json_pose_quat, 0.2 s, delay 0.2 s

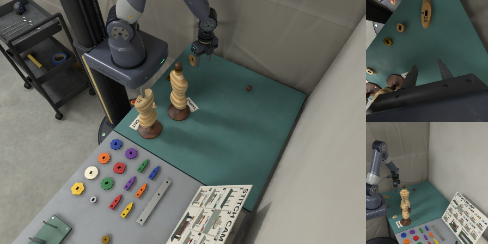R 337 184 123, -2 0 -100, 41 91 -1, 51. Base. Camera 727 -592 986, -28 44 -85, 84 55 1
{"arm": {"position": [0.337, 0.184, 0.123], "rotation": [0.008, -0.207, -0.978, 0.002], "gripper": 0.051}, "base": [0.000, 0.000, 0.000]}

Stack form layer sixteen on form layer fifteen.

{"arm": {"position": [0.354, 0.220, 0.065], "rotation": [0.001, -0.368, -0.930, 0.001]}}
